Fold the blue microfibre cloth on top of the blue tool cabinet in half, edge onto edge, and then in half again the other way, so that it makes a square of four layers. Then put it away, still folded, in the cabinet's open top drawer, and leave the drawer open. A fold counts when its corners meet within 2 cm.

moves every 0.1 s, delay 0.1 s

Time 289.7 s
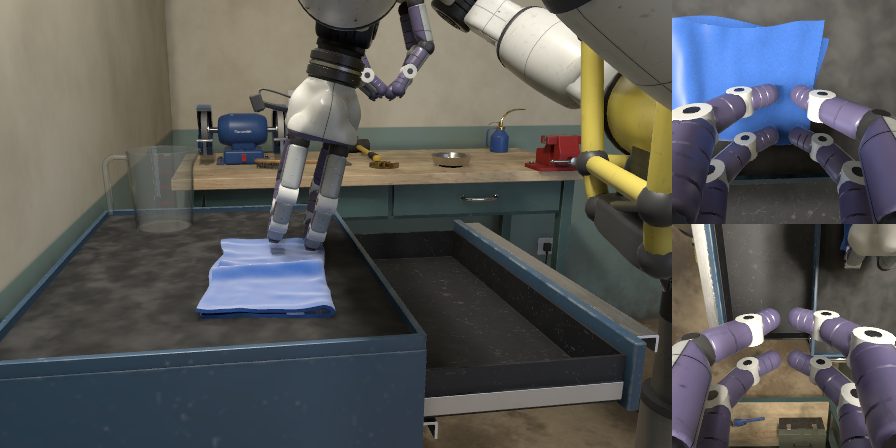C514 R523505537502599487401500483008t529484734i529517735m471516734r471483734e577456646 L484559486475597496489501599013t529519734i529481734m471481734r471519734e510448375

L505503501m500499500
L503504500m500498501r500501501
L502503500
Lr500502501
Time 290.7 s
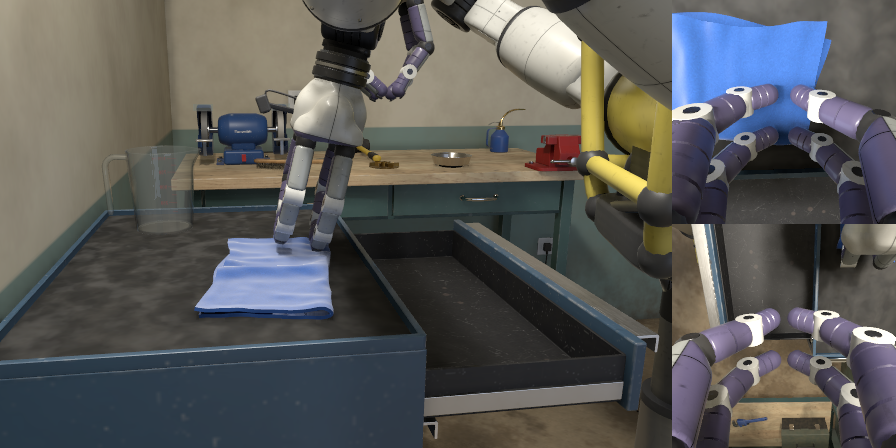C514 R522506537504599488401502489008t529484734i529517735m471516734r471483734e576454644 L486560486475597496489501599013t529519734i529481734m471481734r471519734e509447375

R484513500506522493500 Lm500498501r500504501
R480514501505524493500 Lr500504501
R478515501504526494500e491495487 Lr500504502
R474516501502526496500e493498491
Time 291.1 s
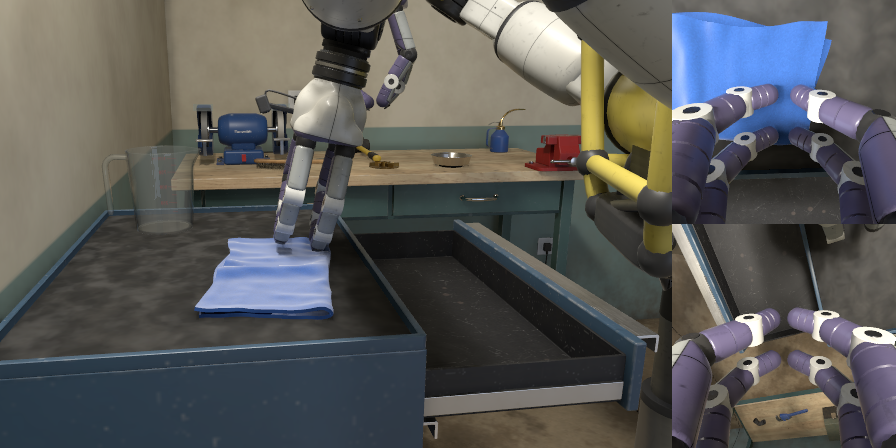C514 R515511537512599492403513522008t529484734i529517735m471516734r471483734e570452638 L486560486475597496489501599013t529519734i529481734m471481734r471519734e509448375

R470516500500526497500e494502496
R466516500498526498500e494504498 Lm500497502r500504502
R464517499497526499500e495506499
R462518498496527500500e495508501
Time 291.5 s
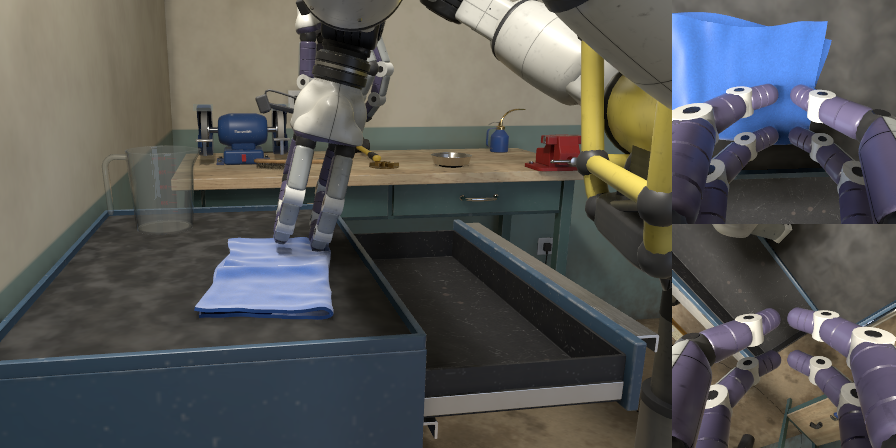C514 R502518537515598487420520557008t529484734i529517735m471516734r471483734e566453635 L486560486475597496489501599013t529519734i529481734m471481735r471519734e509448375

R462518496495526500500e496508502 Lr500504502
R461519495495527501500
R463519494495527501500 Lr500504502
R464519493495527502500
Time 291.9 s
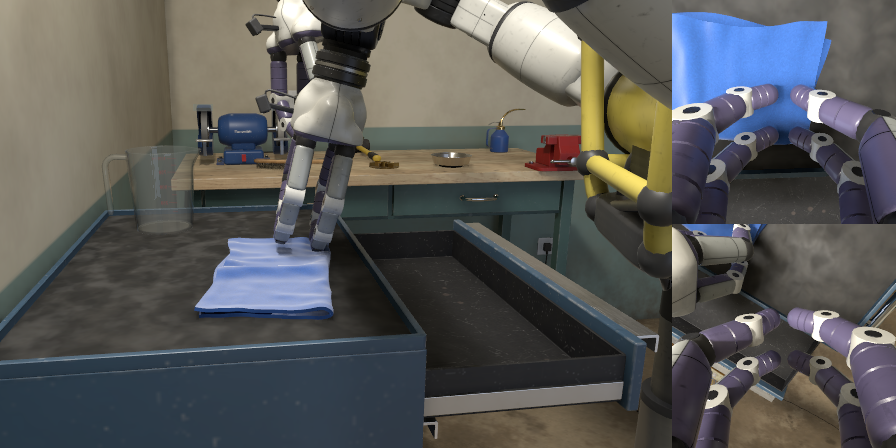C514 R486526535511597477449526582008t529484734i529517735m471516734r471483734e563457634 L486560486475597496489501599013t529519734i529481734m471481735r471519735e509447375

R465519491495526502500e498504501 Lm500496501
R466520488495525502500
R467521484495525503500 Lr500505502
R469524479495523503500
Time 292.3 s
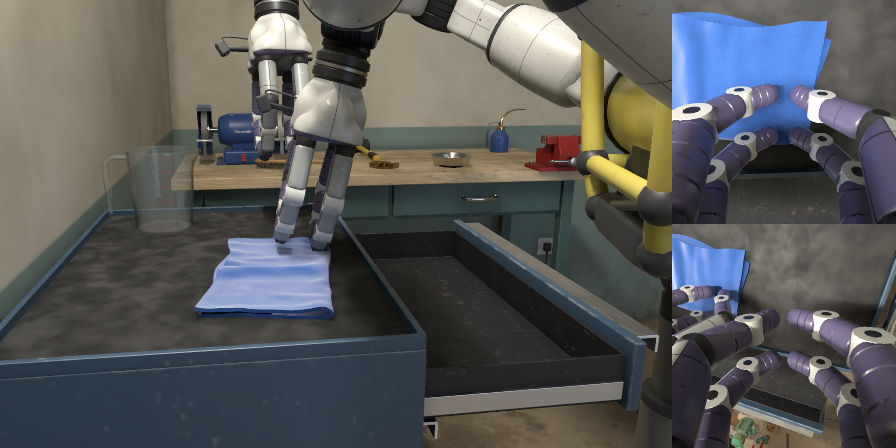C514 R471534530502595469483531593008t529484734i529517735m471516734r471483734e560459632 L486560486475597496489501599013t529519734i529481734m471481735r471519735e509447375

R472524475494520504500e494504495
R476523471495516504500e493502493
R481520471496512504500e492503492
R485519471496509504500e492502491
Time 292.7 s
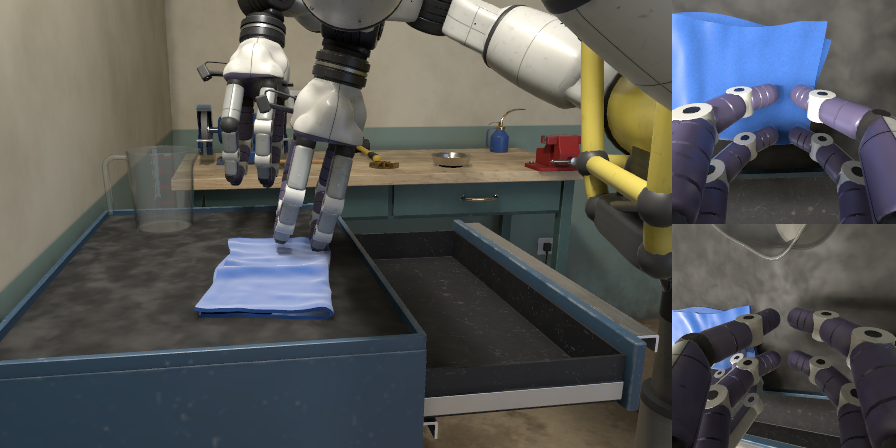C514 R459544519491593464508537593008t529484734i529517735m471516734r471483734e555460627 L486559486475597497489501599013t529519734i529481734m471480735r471519735e509447375

R489519472496507504500
R493516474497504503500
R496516476498502503500
R497515478498501502500
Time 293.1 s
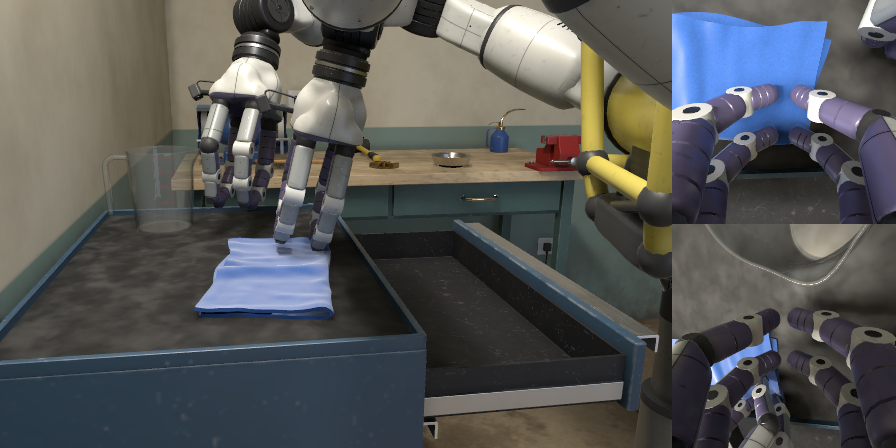C514 R455552508486591462516540590008t529484734i529517735m471516734r471483734e550462621 L486560486475597496489501599013t529519734i529481734m471480735r471519735e509448375

R498513480498501502500 Lr500506501
R499511483e495501493
R500509486e496500494 Lm500496501
R500505491e498500497
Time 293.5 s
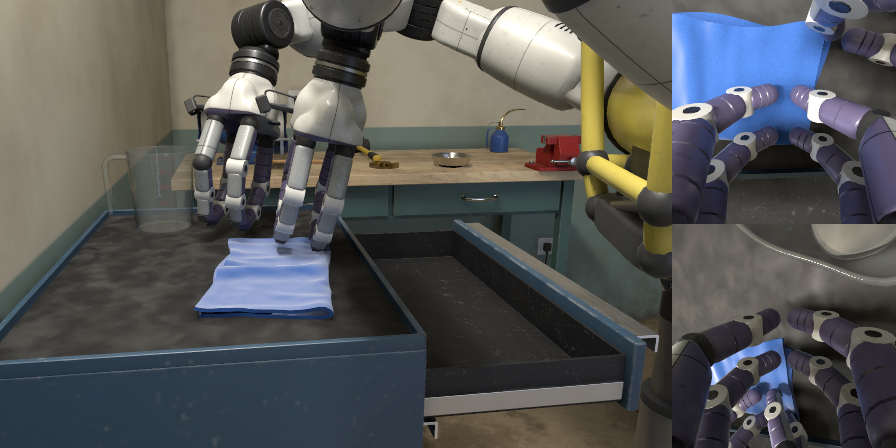C514 R454557500484591461516542589008t529484734i529517735m471516734r471483734e547463618 L486560486475597496489501599013t529519734i529481734m471480735r471520734e509448375

R500501498499500500500e500501500 Lr500505502
hold
hold
R502501498
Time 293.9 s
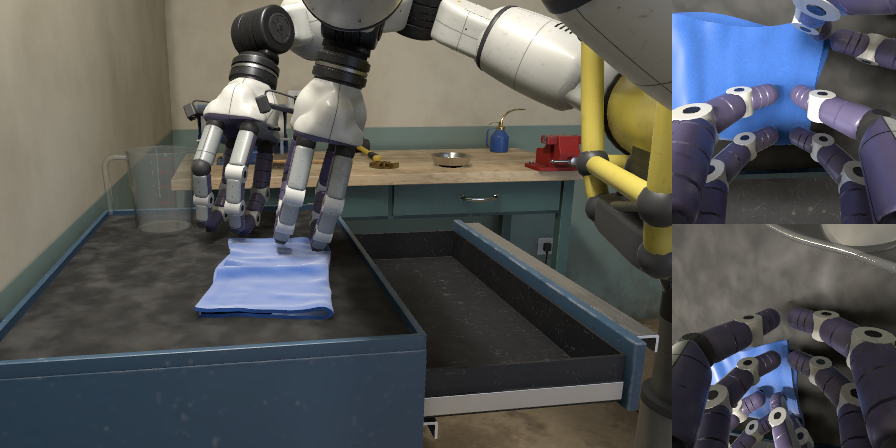C514 R454558499484590460516542589008t529484734i529517735m471516734r471483734e547463617 L486560486475597497489501599013t529519734i529481734m471480734r471520734e509448375

R503503497
R503503496 Lr500505503
R503503497
hold
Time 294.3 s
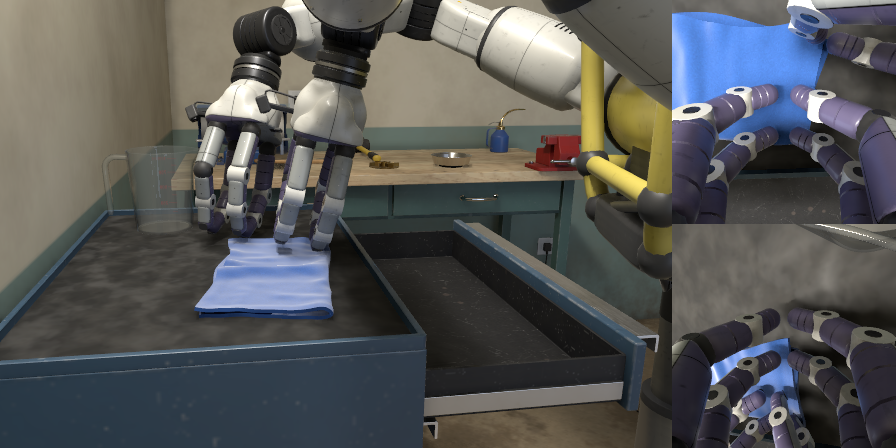C514 R455559497483590460516542589008t529484734i529517735m471516734r471483734e547463617 L486560486475597497489501599013t529519734i529481734m471480734r471520734e510448375

Lm500496502
hold
Lm500496502
hold
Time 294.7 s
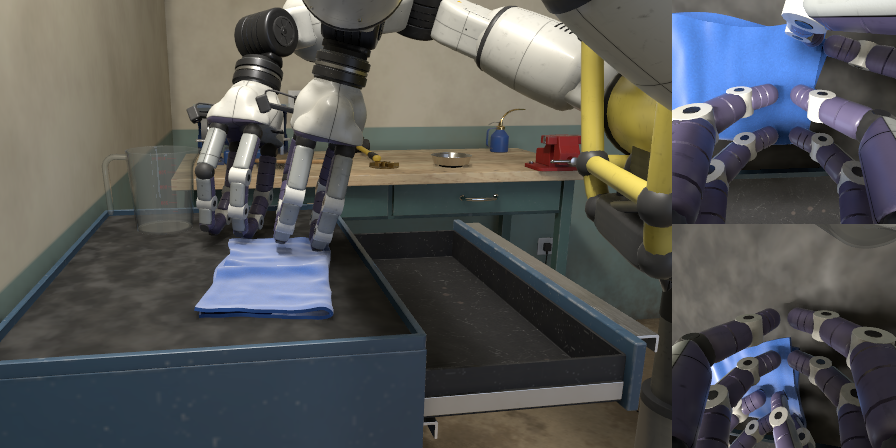C514 R455559497483590460516542589008t529484734i529517735m471516734r471483734e547463617 L486560486475597497489501599013t529519734i529481734m471480735r471520735e510448375

R500501500
R500502499
R500503499
R499503500
R499503501
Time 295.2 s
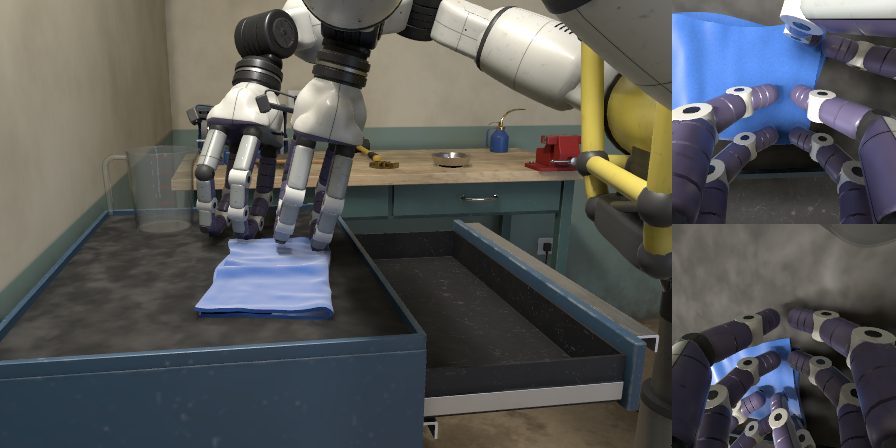C514 R455560497484590460516542589008t529484734i529517735m471516734r471483734e546464617 L486560486475597497489501599013t529519734i529481734m471480735r471520735e510448375

R500502500
R500502500
R500503500
R500504500m500501501
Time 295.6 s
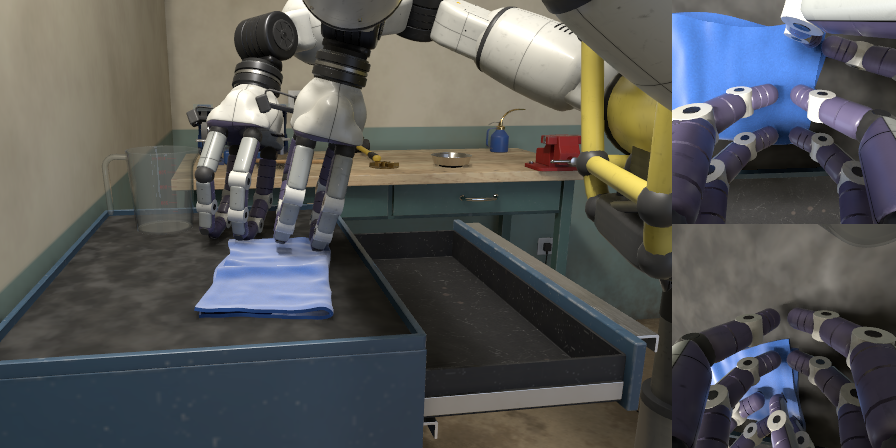C514 R455561497484590460516542589008t529484734i529517735m471515734r471483734e546464617 L486560486475597497489501599013t529519734i529481734m471480735r471520735e510448375

R500504500m500502501
hold
R500504500m500504502
R500500500m500505502 L500500500500500500500
Rm500506503
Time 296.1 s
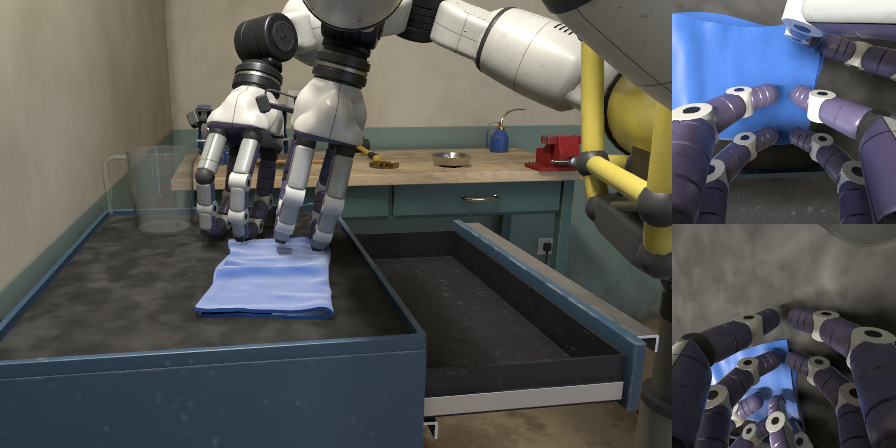C514 R455561497484590460516542589008t529484734i529517735m471513733r471483734e546464617 L486559486475597497489501599013t529519734i529481734m471480735r471520735e510448375

Rm500507503 Lm500496501
Lr500504501
R500502500m500506502
Lm500498500
Lr500503500
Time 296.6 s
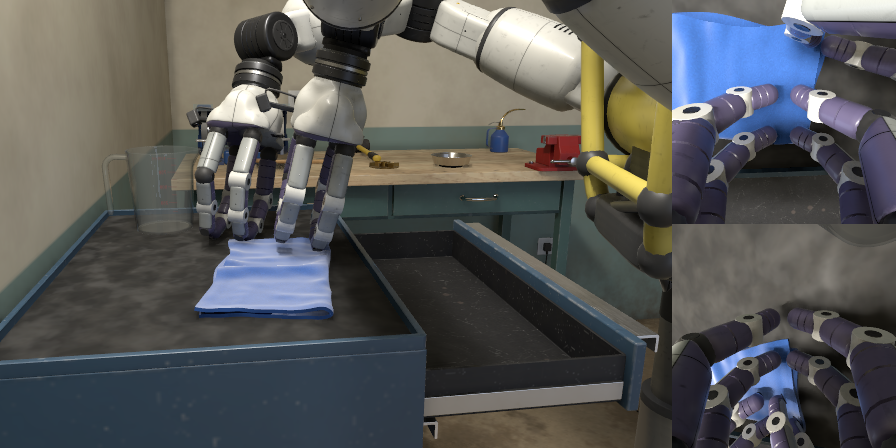C514 R455561497484590460516542589008t529484734i529517735m471515734r471483734e546464617 L486559486476597497489501599013t529519734i529481734m471479735r471521735e510448375

R500504500m500507502 L499501500m500499500
L500500500
R500504500m500507503 Lr500502501
Rm500508503 L502500500m500500501
L503500500
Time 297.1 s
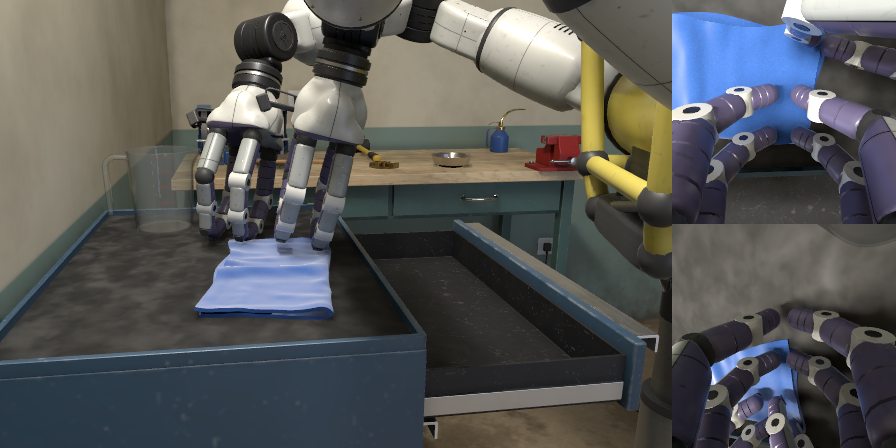C514 R455561497484590460516542589008t529484734i529517735m471515734r471483734e546464617 L487559486475597497489501599013t529519734i529481734m471479735r471522735e510447375

Rm500509504 L504500500r500500501
L505501500
L505501500m500500499r500499500
Rm500509504 L505501500
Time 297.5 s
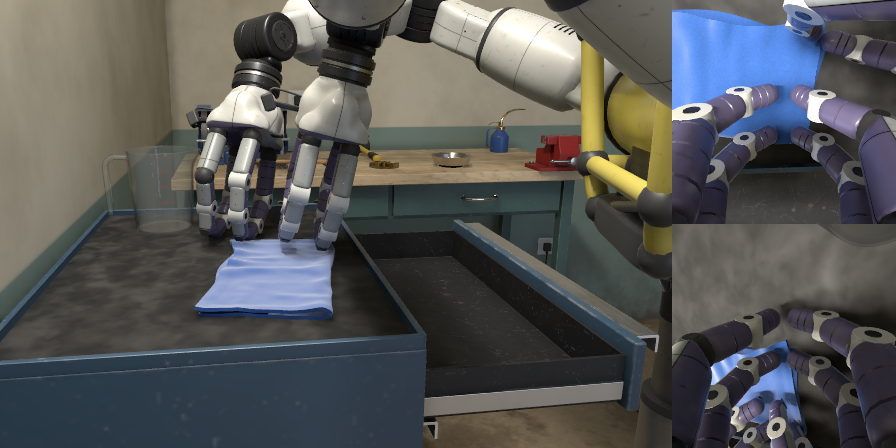C514 R455561497484590460516542589008t529484734i529517735m471515734r471483734e546464617 L488559486475597497489500599013t529519734i529481734m471480735r471522736e510447375

Rm500510504 L505501500r500499499
hold
L502500500m500500501r500499499
hold
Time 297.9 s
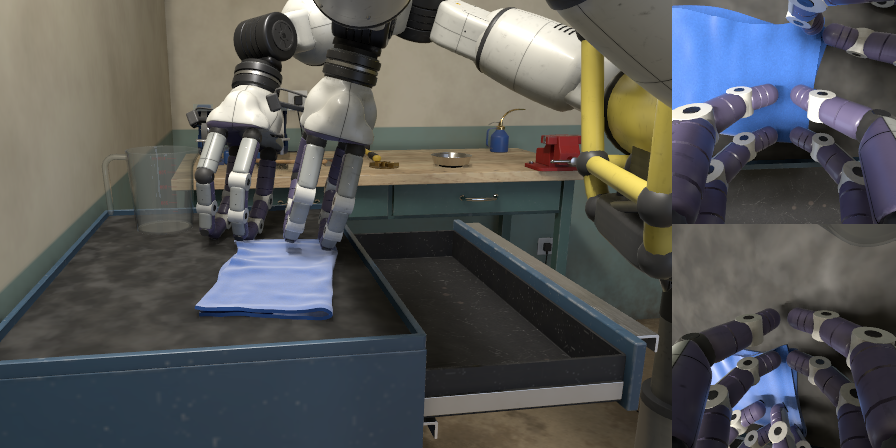C514 R455561497484590460517543589008t529484734i529517735m471515734r471483734e546464617 L490559486475597497489501599013t529519734i529481734m471480734r471520735e510447375

Rm500511504
Lm500501500
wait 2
Rm500512504 L502501500
L503501500
L504501501
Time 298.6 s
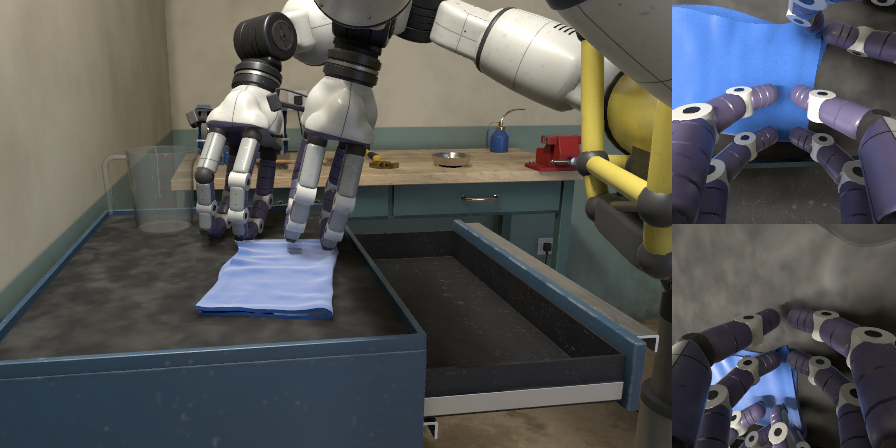C514 R455561497484590460517543589008t529484734i529517735m471516734r471483734e546464617 L491559486475597497489501599013t529519734i529481734m471481735r471520734e510447375

L504501501
L503501500m500500499r500499500
Rm500512505 L502502500r500499501
L501503500m500499500
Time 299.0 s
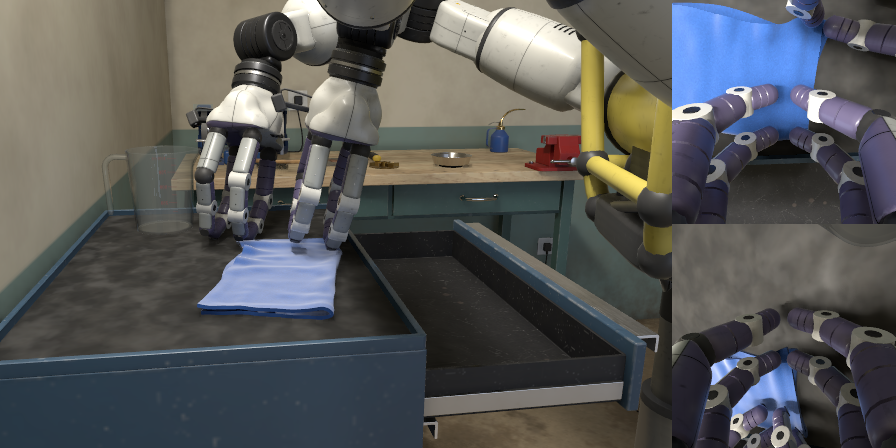C514 R455561497484590460517543589008t529484734i529517735m471516734r471483734e546464617 L492559486475597497489501599013t529519734i529481734m471481734r471520734e510446376

Rm500513505 L500503500
hold
L500503499m500498500r500501500
Lm500498501
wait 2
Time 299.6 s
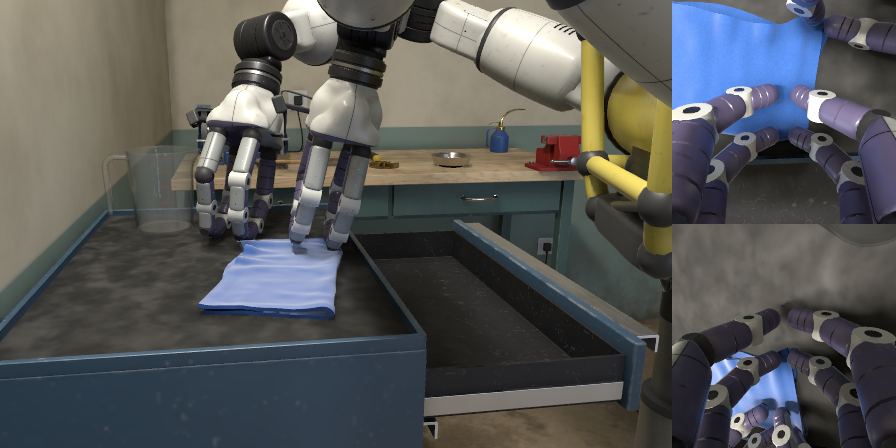C514 R455561497484590460517543589008t529484734i529517735m471516735r471483734e546464617 L492560486475597497489500599013t529519734i529481734m471481734r471519734e510447375

R500501501 L500497500m500498501
R499497502 L500491500t500506500i500493500m500491501r500508501
R499494505m500513504 L499486499t500508500i500492500m500488501r500512500
R499491508 L498485497500501499500r500508500
R498488513501499501500m500505501 L495485494500502497500m500497500r500503500
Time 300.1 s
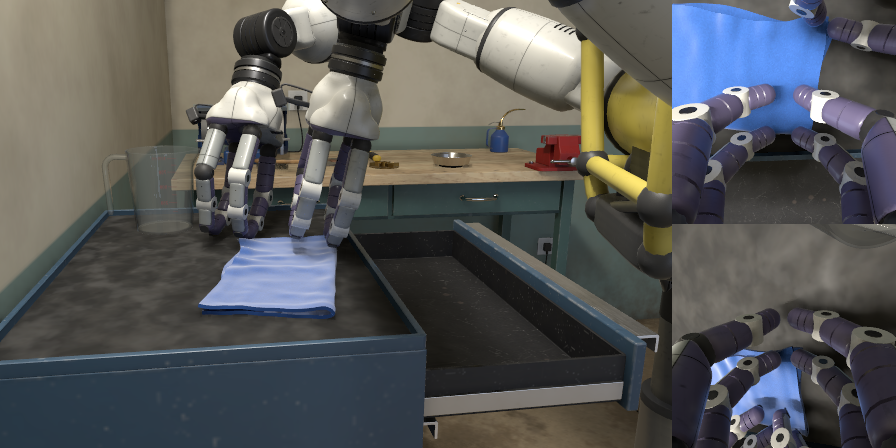C514 R455559498484590460517542589008t529484734i529517735m471525738r471483734e547464619 L492556486476597497489500599026t529526734i529474734m471472735r471527735e511445374

R498486518m500500499 L492485489500502496500t500506500i500494500m500496499r500504500
R499483523501499500500m500491497 L490485484500503494500t500510500i500489500m500492499r500509500e501502479
R501481527502498500500m500490496e512494513 L489485481500504494500t500509500
R506478531503496499500m500491497e514492514 L489483479500504494500m500495500
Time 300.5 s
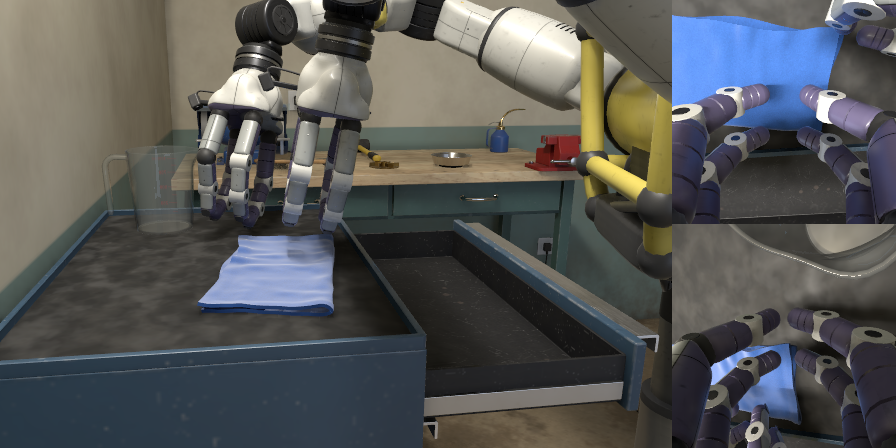C514 R455552507483591461515541590008t529484734i529517735m471523737r471483734e552462624 L489549481482598498494501600043t529535734i529466734m471465734r471534735e511446365

R512477532503493498500e515493515 L490483477500503493500
R518477532504490498500 L490485477500503494500
R523476532505488498500 L489486476499503494500
R527475529506487497500 L490488476499503494500
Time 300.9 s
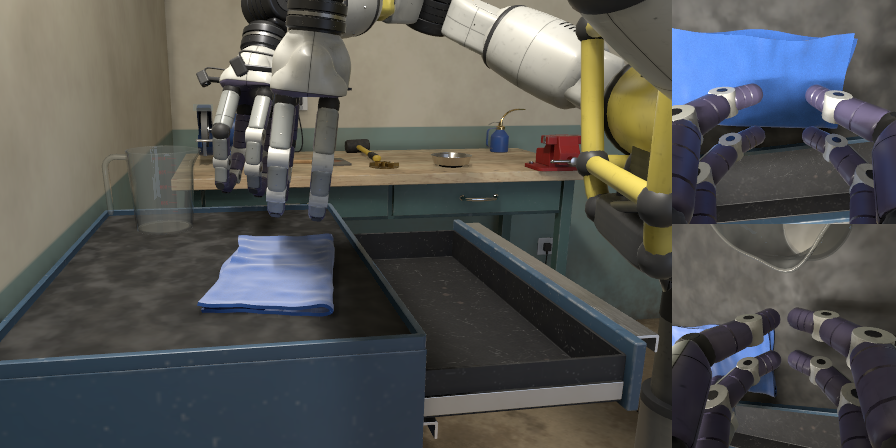C514 R461543521488592463505537593008t529484734i529517735m471517734r471483734e559460632 L485542471491600500500500600050t529537734i529462734m471462734r471538735e512450354

R529475527506487497500 L489490476499502495500
R530477522505489497500e514489508 L489493478499501495500
R531480518505490497500 L490495481499501496500
R526485513505492497500 L493497487498500497500
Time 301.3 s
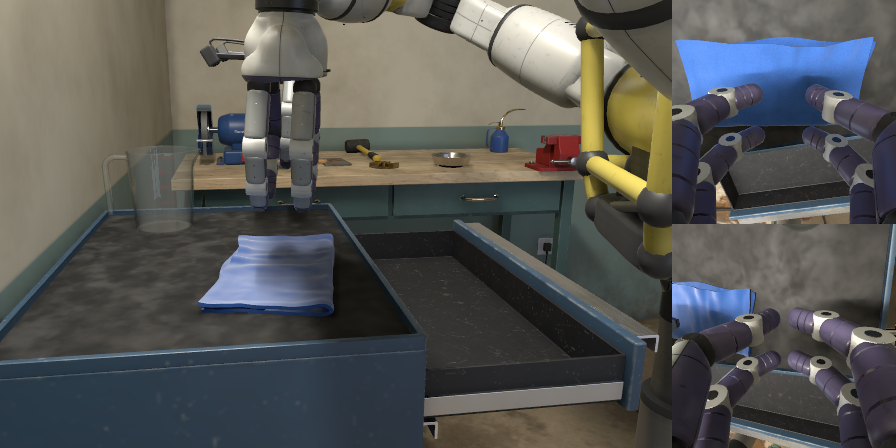C514 R474532532495595468489531594008t529484734i529517735m471517734r471483734e567456638 L481538462499600501503499600050t529537734i529462734m471462734r471538735e512453346

R520490508504493497500 L495498490498500498500
R511494504
L498500498
hold
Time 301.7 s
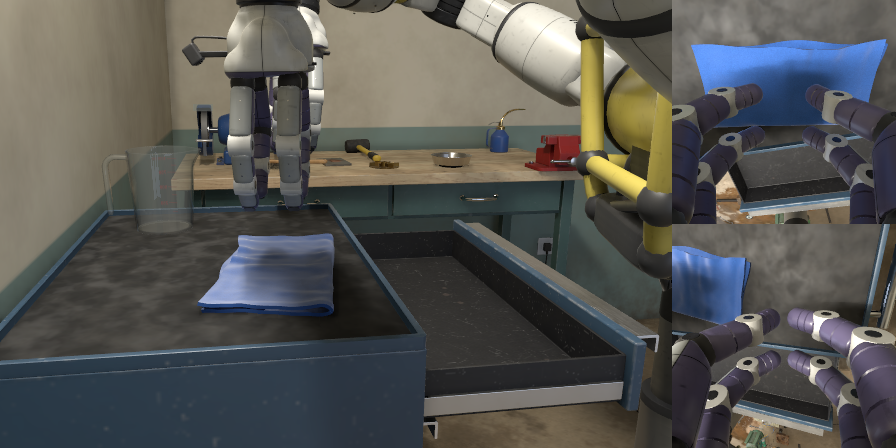C514 R481528535498596471483528594008t529484734i529517735m471517734r471483734e569455639 L479537458501600500504500600050t529537734i529462734m471462734r471538735e512454345

hold
hold
hold
L498508503500499500500
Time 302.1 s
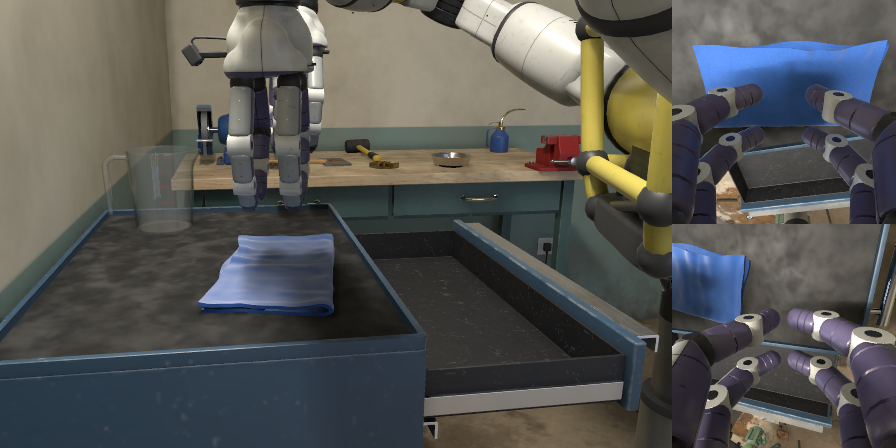C514 R481528535500596472483528594008t529484734i529517735m471517734r471483734e568455638 L479537458501600499503501600050t529537734i529462734m471462734r471538735e512454346

L495518506
L494526507501498501500e495508505
L495528507e495508504
L497528506
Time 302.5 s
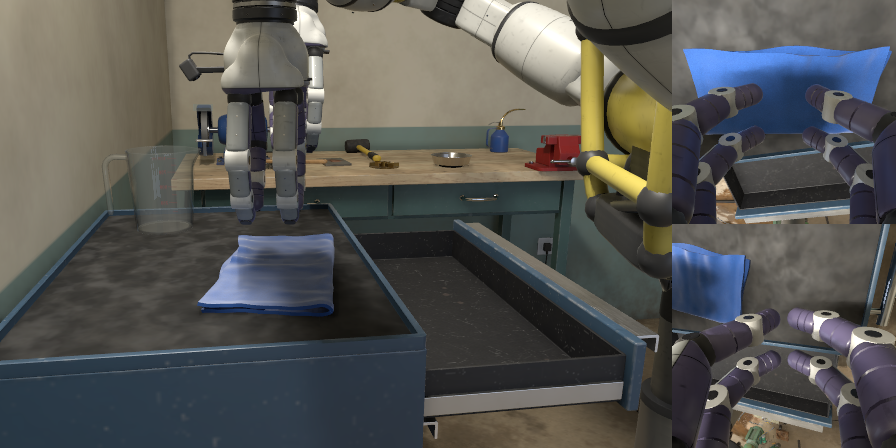C514 R481529535500596472483528595008t529484734i529517735m471517734r471483734e568455638 L477545460501600499501500600050t529537734i529462734m471462734r471538735e509457348

L498528504
L499527501
L500523500
L500517500
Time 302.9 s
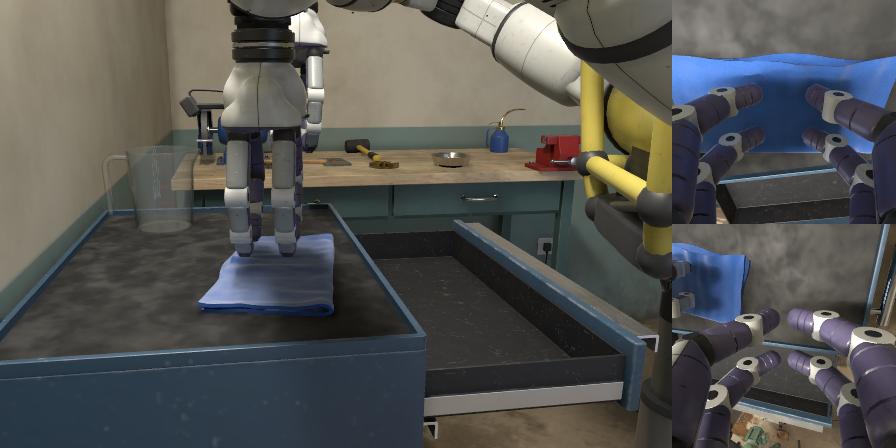C514 R481528535500596472483528595008t529484734i529517735m471517734r471483734e568455638 L476557462500600500501500600050t529537734i529462734m471462734r471538735e507462349

L500513500
L500507500
hold
hold
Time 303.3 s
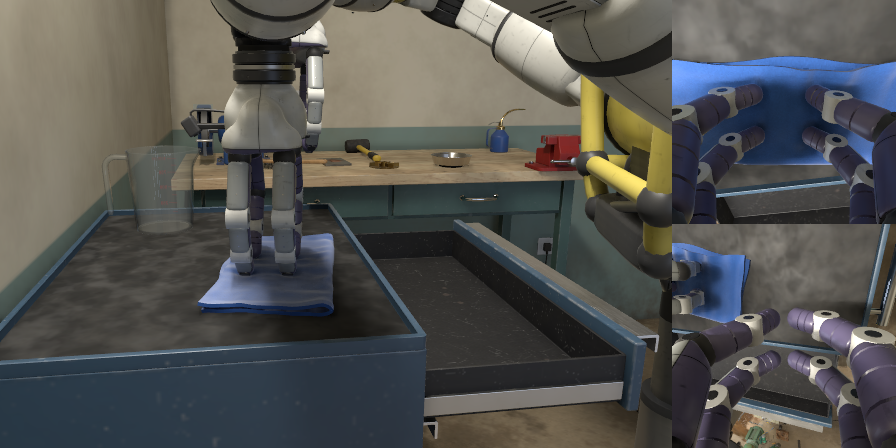C514 R481528535500596472483528594008t529484734i529517735m471517734r471483734e568455638 L476561462500600500501500600050t529537734i529462734m471462734r471538735e506463348

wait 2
L500502500m500500501
L500503500
L500504500i500500501
Lt501501501
hold
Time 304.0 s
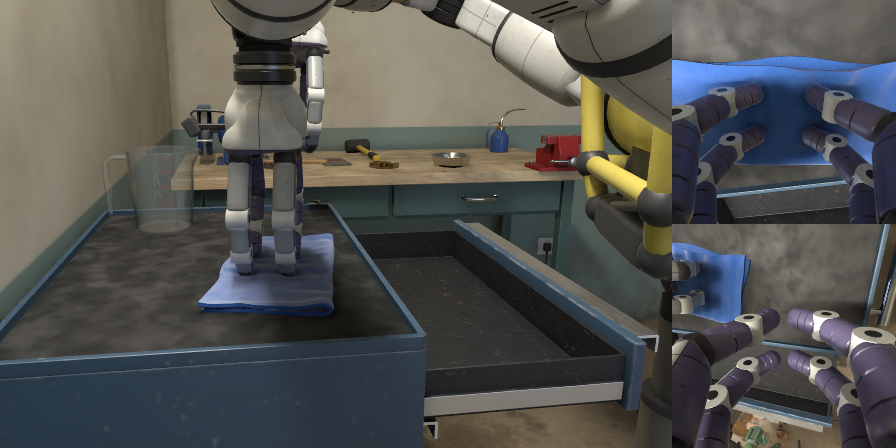C514 R481528535500596472483528594008t529484734i529517735m471517734r471483734e568455638 L476561462500600500501500600050t530538735i529462735m471463735r471538734e506464348

hold
Lt500501500
Lr500501500
Lt500499500i500502500m500501500r500499500
Lm500502500
L500504500t500496499i500507498m500506498r500494499
Lt500492498i500511497m500511497r500489497
Lt500490497i500513496m500514496r500487496
Lt500487496i500518495m500518495r500482495
